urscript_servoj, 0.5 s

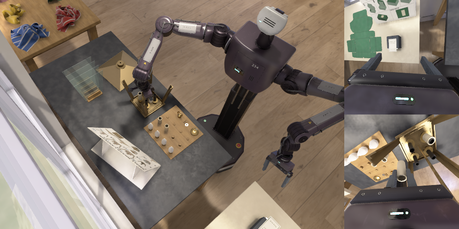R joints 94 62 -121 81 -73 18 -40, 428 -407 216, -22 14 -97, -52 -85 -1, 24. L joints -2 119 -6 126 -54 -7 110, 449 424 397, 41 22 -88, -27 -90 -35, 110. Torso joints 944. Base. Camera 1126 221 1725, -40 -26 -88, -64 77 7
servoj([1.6483, 1.0812, -2.1085, 1.4187, -1.2726, 0.3113, -0.7012]) # right
rq_move(199) # right
servoj([-0.0432, 2.0848, -0.1065, 2.1956, -0.9498, -0.1296, 1.9208]) # left
rq_move(0) # left
set_torso([0.944])
set_base([0.000, 0.000, 0.0000])

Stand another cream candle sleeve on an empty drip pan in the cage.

servoj([1.5668, 1.0636, -2.1605, 1.2736, -1.2037, 0.3238, -0.9210]) # right
rq_move(255) # right
servoj([-0.0390, 2.0858, -0.1080, 2.1968, -0.9509, -0.1282, 1.9211]) # left
